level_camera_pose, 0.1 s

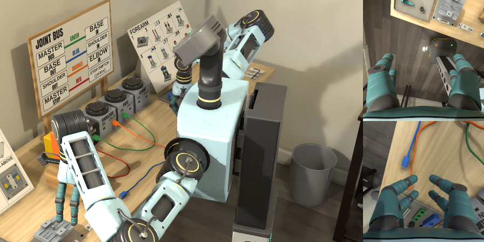R 26 1137 1797, -1 100 0, -100 -1 5, 21, tips 18 -19 131, 19 19 131, -19 19 131, -19 -18 131. L -238 908 1015, 0 100 0, 25 0 97, 112, tips 19 66 131, 19 -66 131, -19 -66 131, -19 66 131. Base. Camera 1221, 1 55 84, 100 -2 0
R507784699499600500400499505021t500500500i500500500m500500500r500500500 L441727504500600500525500597112t500500500i500500500m500500500r500500500 B500500500

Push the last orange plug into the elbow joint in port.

R517785702500600500403500524021r500500501
